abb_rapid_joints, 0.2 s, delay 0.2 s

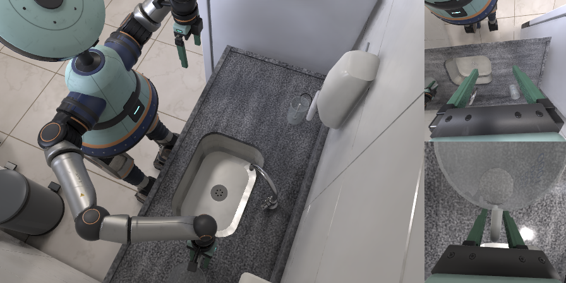R joints 99 39 -112 68 -95 87 120, 549 -369 212, 0 -34 -94, -100 1 -1, 36. L joints 136 34 -84 94 -46 115 -107, 316 145 541, 0 0 -100, 0 100 0, 80. Torso joints 354. Camera 657 -397 1282, -20 36 -91, 92 40 -4
T_ROB_R: MoveAbsJ [98.9,38.5,-111.5,68.1,-95.0,87.2,119.7], vmax, fine, tool0;
T_ROB_R: g_MoveTo 35.6;
T_ROB_L: MoveAbsJ [135.7,34.2,-84.0,94.2,-46.2,115.2,-107.5], vmax, fine, tool0;
T_ROB_L: g_MoveTo 80.0;
Set_torso [354.4];

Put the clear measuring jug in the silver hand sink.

T_ROB_R: g_MoveTo 0.0;
